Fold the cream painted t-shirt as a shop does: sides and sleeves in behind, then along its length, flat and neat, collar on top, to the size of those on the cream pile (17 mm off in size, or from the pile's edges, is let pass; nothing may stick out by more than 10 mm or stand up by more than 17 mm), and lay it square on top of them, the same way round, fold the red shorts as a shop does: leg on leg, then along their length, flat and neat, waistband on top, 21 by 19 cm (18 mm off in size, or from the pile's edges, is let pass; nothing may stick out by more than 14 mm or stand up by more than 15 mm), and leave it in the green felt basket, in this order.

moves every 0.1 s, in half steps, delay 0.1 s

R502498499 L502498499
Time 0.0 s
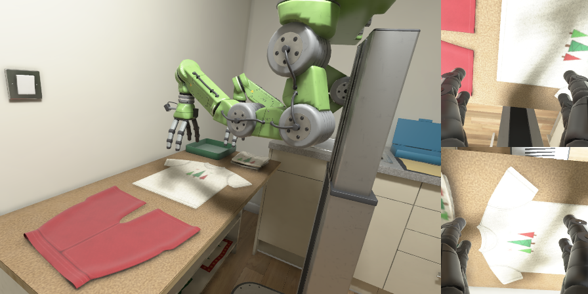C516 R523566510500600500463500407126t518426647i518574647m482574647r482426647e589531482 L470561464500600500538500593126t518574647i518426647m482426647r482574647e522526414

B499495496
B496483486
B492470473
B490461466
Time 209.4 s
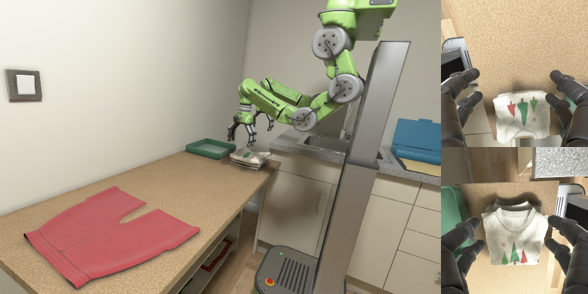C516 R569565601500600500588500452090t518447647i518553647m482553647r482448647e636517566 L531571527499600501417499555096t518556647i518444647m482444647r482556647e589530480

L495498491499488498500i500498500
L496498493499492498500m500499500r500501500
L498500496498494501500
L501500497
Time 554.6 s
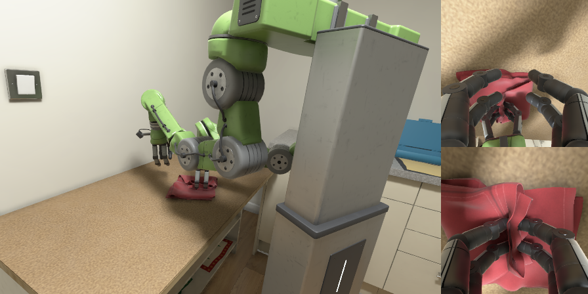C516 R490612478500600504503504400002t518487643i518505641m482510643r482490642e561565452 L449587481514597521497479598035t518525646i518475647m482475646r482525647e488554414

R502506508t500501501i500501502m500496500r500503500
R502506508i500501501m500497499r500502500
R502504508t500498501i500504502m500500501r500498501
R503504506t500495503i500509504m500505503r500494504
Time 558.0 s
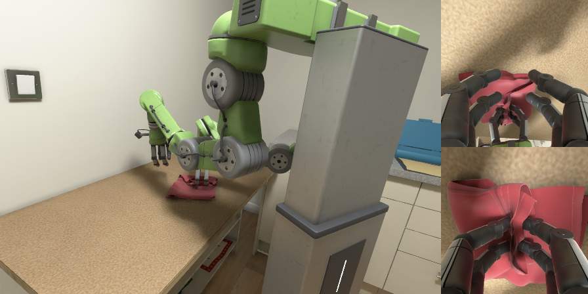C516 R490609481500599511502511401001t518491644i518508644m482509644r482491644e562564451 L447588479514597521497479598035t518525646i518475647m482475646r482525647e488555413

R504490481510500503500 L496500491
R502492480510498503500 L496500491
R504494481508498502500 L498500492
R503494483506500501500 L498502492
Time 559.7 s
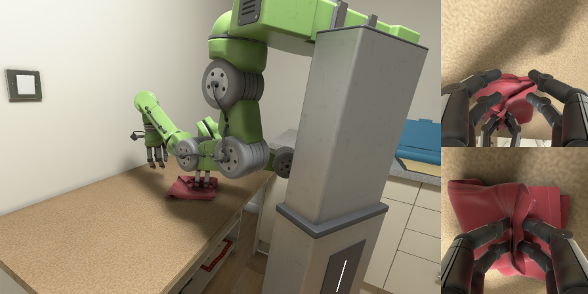C516 R490607473496597523503523403001t518491644i518508644m482509644r482491644e566566446 L445588476516597521498479598035t518525646i518475647m482475646r482525647e487554412

R502496492502500501500 L493498496503500499500
R502496488 L490496494504500497500
R503496486503500504500 L487496490504500497500
R503496483 L484496488506500497500
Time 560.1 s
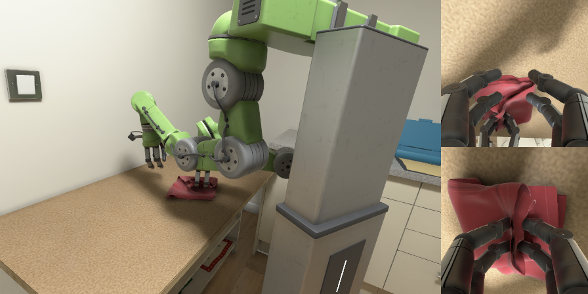C516 R490606471496597524503524403001t518491644i518508644m482509644r482491644e566566445 L443588475517596523497478597035t518525646i518475647m482475646r482525647e485554412

R504496481503498504500 L483496490506502497500
R502496480503498502500 L483496490
R502496480503500502500 L484498491504500497500
R502496480503500502500 L483498490505500496500
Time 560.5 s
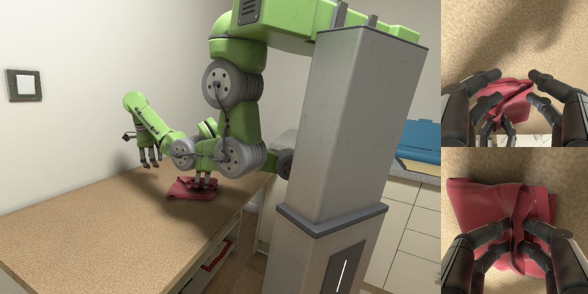C516 R490606468494597525503526403001t518491644i518508644m482508644r482491644e568567444 L439588473520595525498475597035t518525646i518475647m482475646r482525647e484553412

R505498480503500502500 L483496490506502497500
R505500480503498502500 L484496491
R504500481503498502500r500529483 L486498492504500497500
R502498480503500502500 L488496493504500497500
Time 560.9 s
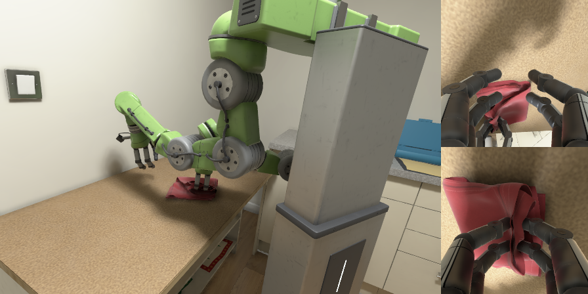C516 R490606464492596528503528404001t518491644i518508644m482508644r482491644e569567442 L435588472522593529498471596035t518525646i518475647m482475646r482525647e481553411

R502500480503500502500 L490496494504500497500
R502502480503500502500 L494498494
R502502480503500502500 L497498496
R504502481503500502500
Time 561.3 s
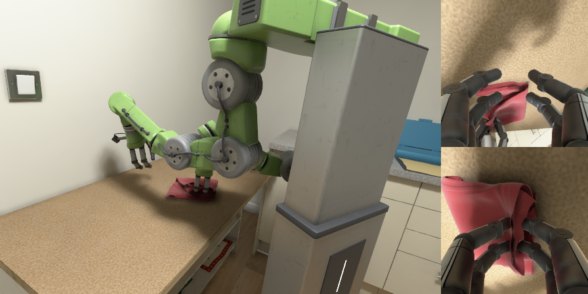C516 R490606460491595531503531405001t518491644i518508644m482508644r482491644e570568441 L433587471524592530497469595035t518525646i518475647m482475646r482525647e479553411

R504504481503498502500
R503504483m500471483
R502504485503500499500
R502504488503500499500
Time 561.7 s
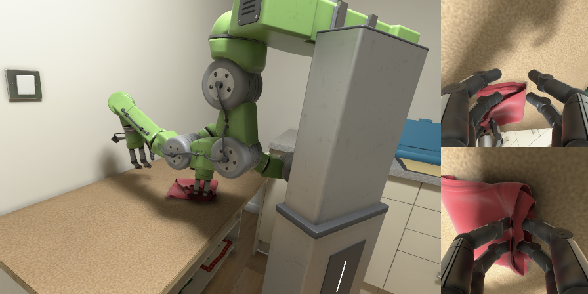C516 R490607457490594532503533406001t518491644i518508644m482508644r482491644e571569440 L433587471524592530497469595035t518525646i518475647m482475646r482525647e479553411

R503504490
R501502494502500501500
R502502497
R502500497
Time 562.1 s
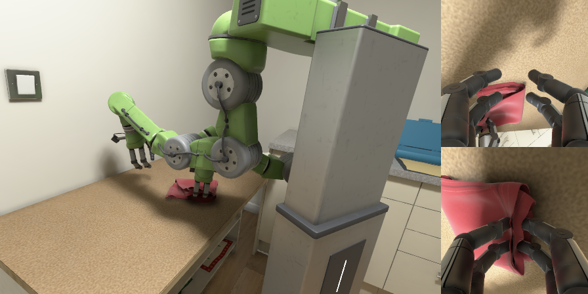C516 R490608455490594534503534406001t518491644i518508644m482508644r482491644e570569439 L433587471524592530497469595035t518525646i518475647m482475646r482525647e479553411

hold
R503498499
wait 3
R503500499
R501504498501500498500
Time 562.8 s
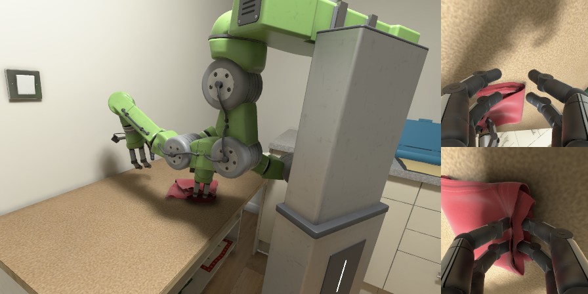C516 R490608455490594534503534406001t518491644i518507644m482508644r482491644e571569439 L433587471524592530497469595035t518525646i518475647m482475646r482525647e479553411

R502506497502502497500
R502508497500502496500
R502508497
R501506498i500473484
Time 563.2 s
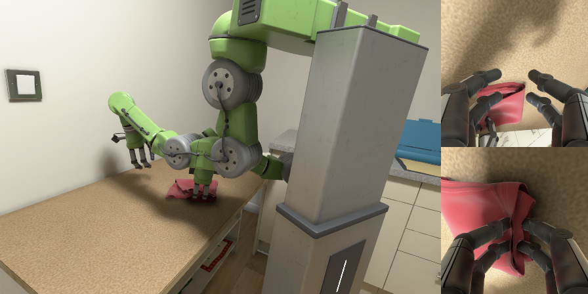C516 R490610454493594534503535406001t518491644i518507644m482508644r482491644e569569439 L433587471524592530497469595035t518525646i518475647m482475646r482525647e479553411

R504502497501500498500t500513493i500480490m500479489r500521489
Rt500501499i500497499m500496498r500505498
R503498499500500500500t500492502i500509502m500508502r500493502
Rt500491502i500511502m500510502r500491502
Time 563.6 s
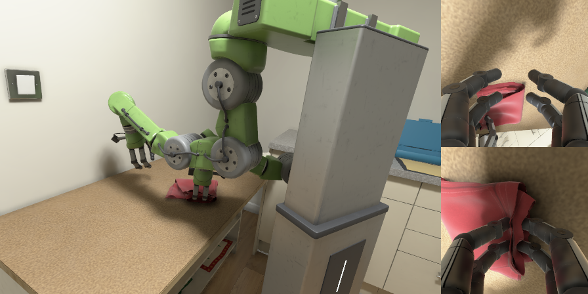C516 R490610454494594535503535406003t518489645i518508644m482509644r482490645e569569439 L433587471524592530497469595035t518525646i518475647m482475646r482525647e479553411

Rt500491502i500512502m500510502r500491502
Rt500497501i500506501m500506501
Ri500501500m500501500r500499500
Rt500499500i500501500m500501500r500499500
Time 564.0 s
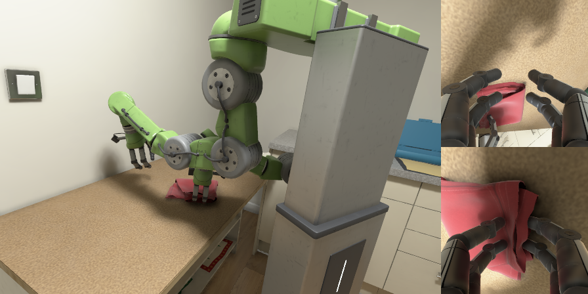C516 R490610454494594534503535406022t518481647i518519646m482519646r482481647e569569439 L433587471524592530497469595035t518525646i518475647m482475646r482525647e479553411

Rr500499500
Rt500497500i500503500m500503500r500497500
R503498495496500500500
R502498492491500500500t500498500i500503500m500503500r500497500
R503498490488500500500t500496500i500504500m500504500r500496500
R502498492487500499500t500497500i500502500m500502500r500497500
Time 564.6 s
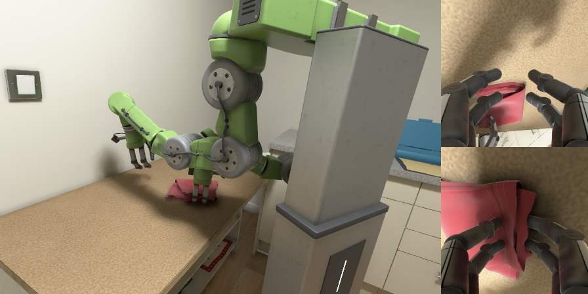C516 R490610453494595530503530405029t518477647i518523646m482523646r482477647e569569439 L433587471524592530497469595035t518525646i518475647m482475646r482525647e479553411

R502498492487500499500t500495500i500505500m500505500r500495500
R502498492488500498500t500498500i500502500m500502500r500498500
R502498492489500499500t500494500i500506500m500506500r500494500
R502498492489500499500t500498500i500502500m500502500r500498500
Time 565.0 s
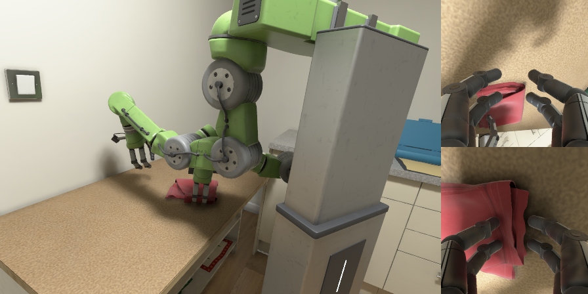C516 R490610451495598521503521402038t518473647i518527646m482527647r482473647e568568440 L433587471524592530497469595035t518525646i518475647m482475646r482525647e479553411

R502498492491502500500t500493500i500507500m500507500r500493500
R502498492492502498500t500498500i500502500m500502500r500498500
R502498492492500498500t500493500i500507500m500507500r500493500
R502496492494500499500t500498500i500502500m500502500r500498500
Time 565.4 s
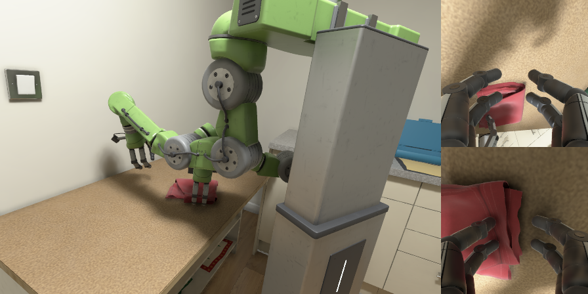C516 R490610450496599516503516401047t518468647i518531646m482531647r482469647e567568440 L433587471524592530497469595035t518525646i518475647m482475646r482525647e479553411

R502496492494500499500t500495500i500506500m500506500r500494500
R502498492494500499500
R502498492494500499500m500504500r500496500
R502498492494500499500
